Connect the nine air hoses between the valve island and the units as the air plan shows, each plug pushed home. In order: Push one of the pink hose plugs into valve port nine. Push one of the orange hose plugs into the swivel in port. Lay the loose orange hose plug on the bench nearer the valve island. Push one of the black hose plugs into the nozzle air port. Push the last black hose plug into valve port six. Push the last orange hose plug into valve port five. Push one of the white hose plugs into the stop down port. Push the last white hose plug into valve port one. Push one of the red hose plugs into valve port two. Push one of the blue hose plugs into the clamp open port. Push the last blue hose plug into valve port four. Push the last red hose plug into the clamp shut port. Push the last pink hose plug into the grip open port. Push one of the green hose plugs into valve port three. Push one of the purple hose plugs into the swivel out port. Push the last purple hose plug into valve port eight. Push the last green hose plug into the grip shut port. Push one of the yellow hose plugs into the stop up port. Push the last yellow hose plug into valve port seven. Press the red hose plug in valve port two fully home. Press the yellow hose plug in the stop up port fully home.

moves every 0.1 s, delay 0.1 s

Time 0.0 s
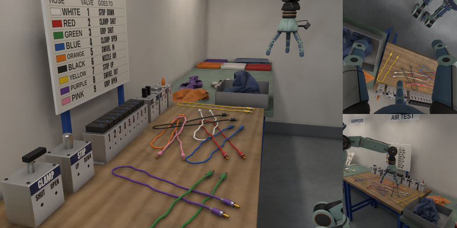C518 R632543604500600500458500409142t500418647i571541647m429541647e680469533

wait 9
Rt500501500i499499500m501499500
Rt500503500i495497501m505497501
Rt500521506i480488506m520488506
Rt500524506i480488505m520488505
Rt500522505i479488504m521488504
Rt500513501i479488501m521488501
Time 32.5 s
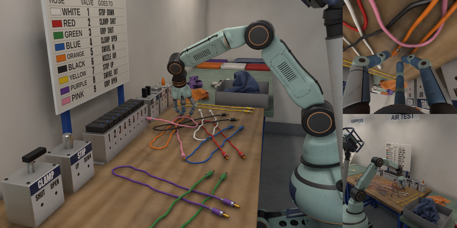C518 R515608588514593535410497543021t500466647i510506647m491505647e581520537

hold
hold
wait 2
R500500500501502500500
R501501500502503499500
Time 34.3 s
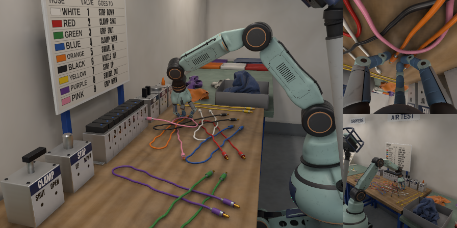C518 R515612588515592537411497546014t500474647i508505646m491505647e580521537

R500505501t500513500
R500507501t500507497i493495496m509494495
R499509501t500518490i477486484m524484483
Rt500527483i467479472m534478470
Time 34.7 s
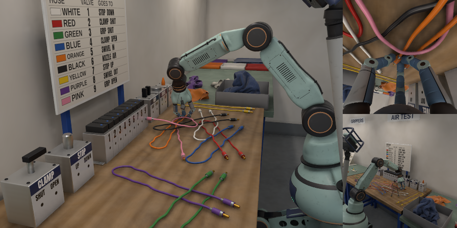C518 R515612588516592536411497546009t500481647i507506646m493506647e580521537

Rt500526485i470481474m531481473
Rt500528484i469481472m532480471
hold
Rm531481471
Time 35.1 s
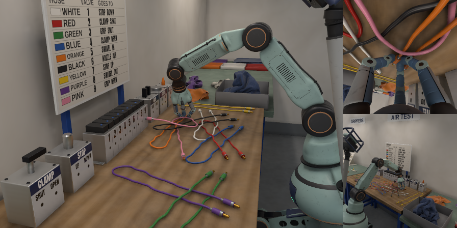C518 R515613588516592536411497545005t500481646i505504646m495504646e579521537

Rt500527485i470482473m531481472
Rm530481472
Rt500526486i470482474m530481473
R499506502m530482473
R500501505
R501493511501499501500i471482475
R501479520503494499500m529482474
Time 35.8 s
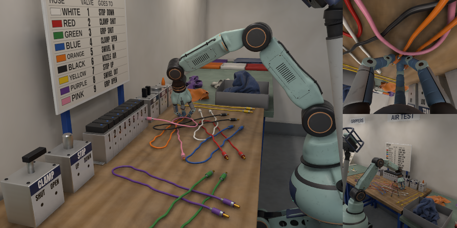C518 R515612589516592537411497545005t500481646i506504646m496504646e580521537

R499469527505487497500t500520490i476486482m523485481
R492470533509478496500t500518491i479487484m521486484
R486477536512472496500
R484486537512474496500t500520490i476486482m523485481
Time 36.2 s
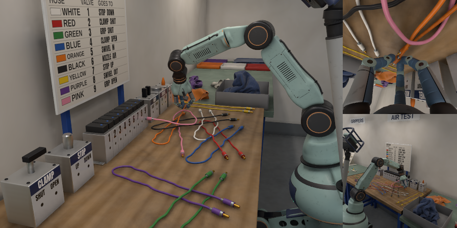C518 R513601602509587548402498522006t500481646i506504646m495504646e583519538

R486494535509478498500t500522488i474484479m526484478
R491500521504478500500t500524487i472483476m528483475
R495501505500476500500m528483476
R498501495497474500500
